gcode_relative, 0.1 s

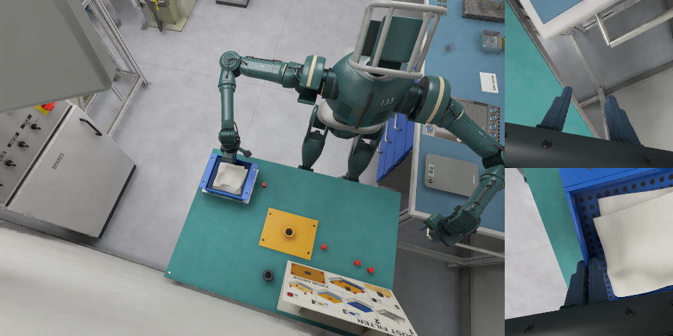R 323 -474 93, -1 0 -100, 100 0 -1, 3. L 447 366 115, 0 -1 -100, 64 77 -1, 44. Base. Camera 817 -179 1251, -37 -16 -91, -28 96 -5

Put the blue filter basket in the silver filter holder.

T1 G91 G1 X0.3 Y0.0 Z-2.1 A0.0 B-0.3 C0.0 S0.3
